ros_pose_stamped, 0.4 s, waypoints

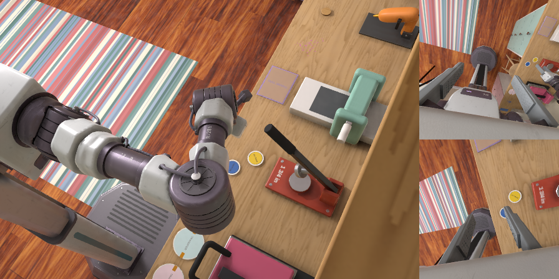R 348 -424 190, 27 15 -95, -3 -99 -16, 60. L 378 -13 567, 0 0 -100, 0 -100 0, 104. Camera -42 -734 1158, 31 31 -90, 48 -87 -14
right_pose: {position: {x: 0.3481, y: -0.4239, z: 0.1901}, orientation: {x: -0.987, y: 0.025, z: -0.137, w: 0.078}}
right_gripper: {position: 0.0598}
left_pose: {position: {x: 0.3777, y: -0.0130, z: 0.5667}, orientation: {x: -1.000, y: 0.000, z: 0.001, w: 0.000}}
left_gripper: {position: 0.1040}

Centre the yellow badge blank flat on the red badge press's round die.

right_pose: {position: {x: 0.3457, y: -0.4602, z: 0.0632}, orientation: {x: -0.939, y: 0.139, z: -0.313, w: 0.001}}
left_pose: {position: {x: 0.3776, y: -0.0136, z: 0.5666}, orientation: {x: -1.000, y: 0.000, z: 0.001, w: 0.000}}
